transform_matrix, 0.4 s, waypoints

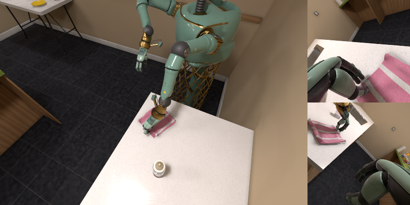R 384 30 133, 0 0 -100, 77 64 0, 36, tips 13 15 104, 18 64 105, 3 64 105. L 455 375 28, -8 -3 -100, -92 -39 9, 15, tips 13 -26 104, 17 -53 105, 3 -53 105. Camera 539 676 714, -19 -54 -82, -94 33 0
right matrix: -0.643 0.766 -0.001 0.384 0.766 0.643 0.004 0.030 0.004 0.001 -1.000 0.133; gripper: 0.036; thumb: 0.013 0.015 0.104; index: 0.018 0.064 0.105; middle: 0.003 0.064 0.105
left matrix: 0.393 -0.916 -0.083 0.455 -0.920 -0.392 -0.029 0.375 -0.006 0.088 -0.996 0.028; gripper: 0.015; thumb: 0.013 -0.026 0.104; index: 0.017 -0.053 0.105; middle: 0.003 -0.053 0.105

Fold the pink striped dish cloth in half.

right matrix: -0.644 0.765 -0.001 0.383 0.765 0.644 0.002 0.030 0.002 0.001 -1.000 0.133; gripper: 0.037; thumb: 0.012 0.014 0.105
left matrix: 0.385 -0.921 -0.059 0.454 -0.923 -0.384 -0.027 0.375 0.003 0.065 -0.998 0.014; thumb: 0.013 -0.025 0.105; index: 0.018 -0.054 0.106; middle: 0.003 -0.054 0.105
